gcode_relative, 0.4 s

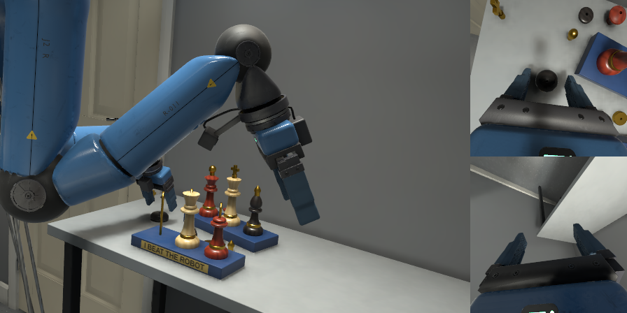R 376 -358 281, 41 -20 -89, 49 87 3, 94. L 524 344 51, 41 21 -89, 46 -89 0, 69. Base. Camera -95 -835 467, 58 79 -19, 81 -57 10

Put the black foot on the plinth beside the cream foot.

T2 G91 G1 X-0.4 Y0.0 Z-4.4
